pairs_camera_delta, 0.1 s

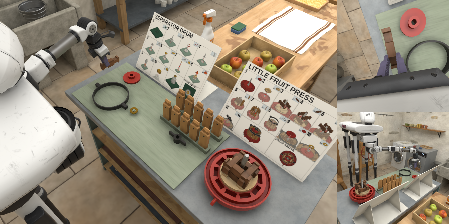R -309 -243 1293, 14 52 84, 68 57 -46, 19. Base. Camera 931, 2 -66 -75

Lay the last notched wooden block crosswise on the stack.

position x=+41 y=+4 z=-48 rotation rx=-0.5 ry=+4.1 rz=+4.3 grip=-19 | base forward=+0 left=+0 turn_left=+0.0
